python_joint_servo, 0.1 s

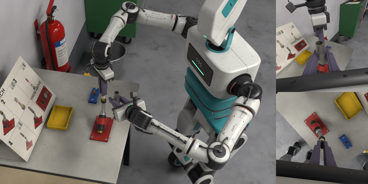R joints 104 30 -98 79 -78 91 -141, 535 -168 217, 0 0 -100, 17 -99 0, 10. L joints 80 37 -76 92 124 -44 -47, 523 -47 287, 9 -90 -42, -99 -10 0, 26. Torso joints 374. Base. Camera 915 984 1516, -30 -61 -73, -91 41 3
right.servo_j([1.821, 0.527, -1.714, 1.384, -1.357, 1.590, -2.466])
right.gripper.move(0.010)
left.servo_j([1.395, 0.647, -1.330, 1.603, 2.164, -0.776, -0.815])
left.gripper.move(0.026)
torso.move(0.374)
base.move(0.000, 0.000, 0.000)

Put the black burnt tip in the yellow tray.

right.servo_j([1.816, 0.528, -1.697, 1.384, -1.362, 1.605, -2.639])
right.gripper.move(0.000)
left.servo_j([1.395, 0.648, -1.330, 1.604, 2.164, -0.776, -0.814])
left.gripper.move(0.000)
